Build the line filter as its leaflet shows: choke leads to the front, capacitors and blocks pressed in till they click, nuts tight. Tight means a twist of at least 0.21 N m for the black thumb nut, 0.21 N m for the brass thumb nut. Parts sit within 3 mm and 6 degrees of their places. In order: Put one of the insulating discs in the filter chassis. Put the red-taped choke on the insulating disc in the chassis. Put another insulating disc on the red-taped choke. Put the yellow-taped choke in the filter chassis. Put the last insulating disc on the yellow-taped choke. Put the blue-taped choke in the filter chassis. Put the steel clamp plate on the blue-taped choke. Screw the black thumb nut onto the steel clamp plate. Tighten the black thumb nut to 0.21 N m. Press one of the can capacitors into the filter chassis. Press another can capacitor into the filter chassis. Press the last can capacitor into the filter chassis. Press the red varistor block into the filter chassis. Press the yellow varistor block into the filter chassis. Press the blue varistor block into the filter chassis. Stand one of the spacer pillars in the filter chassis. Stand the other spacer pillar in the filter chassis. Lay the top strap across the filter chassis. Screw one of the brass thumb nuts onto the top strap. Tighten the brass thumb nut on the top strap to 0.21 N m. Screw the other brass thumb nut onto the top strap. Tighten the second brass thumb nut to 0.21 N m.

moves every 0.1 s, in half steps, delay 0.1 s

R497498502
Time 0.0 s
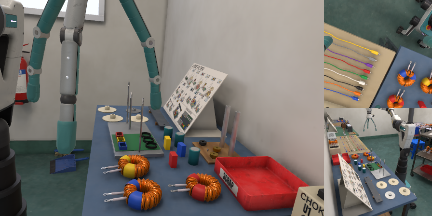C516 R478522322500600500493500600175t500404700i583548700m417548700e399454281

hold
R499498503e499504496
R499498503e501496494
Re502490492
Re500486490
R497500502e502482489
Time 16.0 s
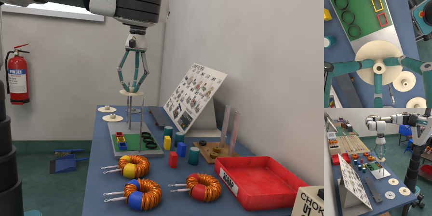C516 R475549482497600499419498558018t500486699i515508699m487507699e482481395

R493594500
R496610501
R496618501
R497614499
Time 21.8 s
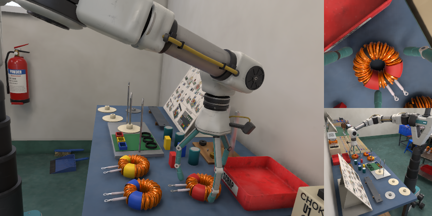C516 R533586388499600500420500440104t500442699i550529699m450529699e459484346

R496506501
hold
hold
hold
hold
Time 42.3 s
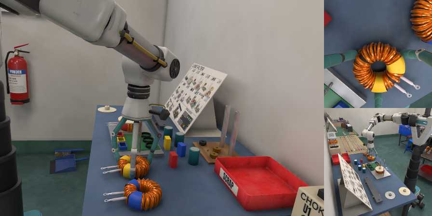C516 R486588408499600501416500446084t500452698i542526699m459525699e449481335

R496454501
R497424502
R497400499
R497372502i457471488
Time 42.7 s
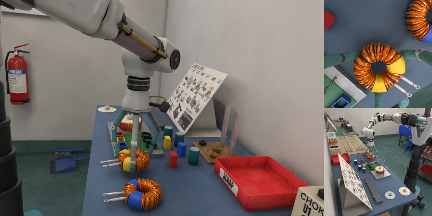C516 R486581408500600501416500446084t500453698i543527699m459525699e447480334

R497354502
R495346506
R492346513
R486354532498504501500
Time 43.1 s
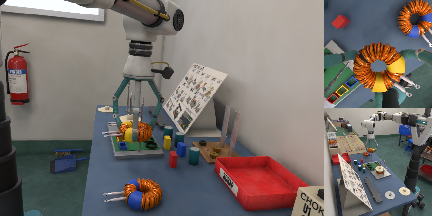C516 R486558408500600501416501446084t500453698i543526700m459525699e444475331

R479364558498508501500e537490525
R476388588498512501500e564492550
R473414611500514500500t500535493i457471487m543472486e581492571
R471440630500512500500
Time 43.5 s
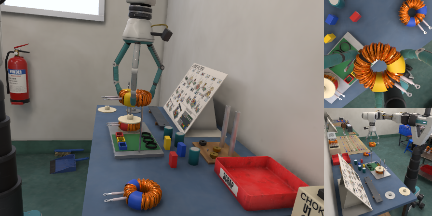C516 R483538418500600501414500450084t500453698i543526700m460525699e449474335

R472458641500510500500
R477474645500508500500
R481488647
R482496646500504500500
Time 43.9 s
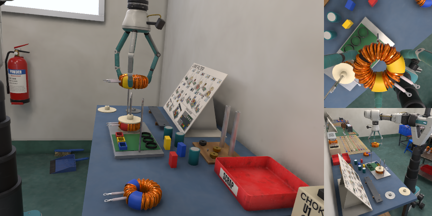C516 R480532438500600501411500454084t500452699i543526700m459524699e465473352

R481500647500504500500e566502630
R477506645500504500500i458470488e555502632
R473512640502506499500e543504626
R473526626502508499500e532512612
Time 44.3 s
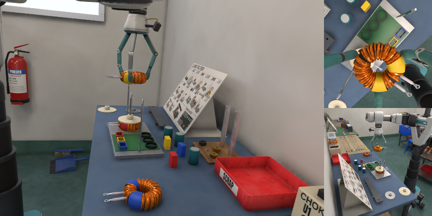C516 R477533465499600500410499457084t500452699i543526700m460524699e478474376

R475538605502510499500
R484542567502510499500
R490538534
R495524511
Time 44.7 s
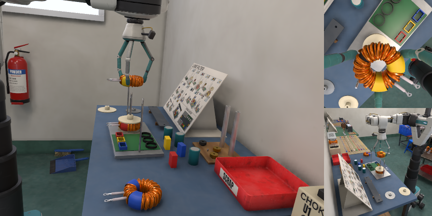C516 R474540482500600500408500462084t500452699i543526700m460524699e483477394

hold
Ri458469487m542472487
hold
hold
R498514504498500501500
